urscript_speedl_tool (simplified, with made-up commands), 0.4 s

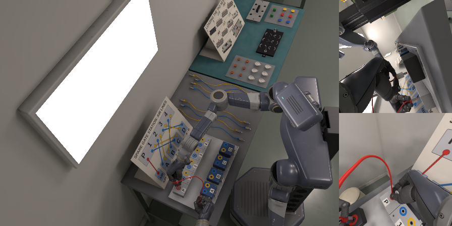R -124 1538 578, 14 82 -55, -99 8 -14, 0, tips 13 35 126, 17 54 126, 6 44 66, -10 42 58, -21 41 53. L -12 1545 502, -48 24 85, -87 4 -50, 0, tips 17 -35 107, 19 -55 108, 6 -45 62, -10 -43 56, -22 -41 51. Base. Camera 1633, -9 83 55, 99 11 0

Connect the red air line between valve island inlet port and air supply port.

right: speedl(in_tool([-0.018, 0.002, 0.028, 0.00, 0.00, 0.00]), a=5)
right: rq_move(254)
right: set_thumb([0.000, 0.000, 0.000])
right: set_index([0.000, 0.000, 0.000])
right: set_middle([0.000, 0.000, 0.000])
right: set_ring([0.000, 0.000, 0.000])
right: set_little([0.000, 0.000, 0.000])
left: speedl(in_tool([0.025, 0.005, 0.006, 0.00, -0.01, 0.00]), a=5)
left: rq_move(254)
left: set_thumb([0.000, 0.000, 0.000])
left: set_index([0.000, 0.000, 0.000])
left: set_middle([0.000, 0.000, 0.000])
left: set_ring([0.000, 0.000, 0.000])
left: set_little([0.000, 0.000, 0.000])
set_base([0.000, 0.000, 0.000])
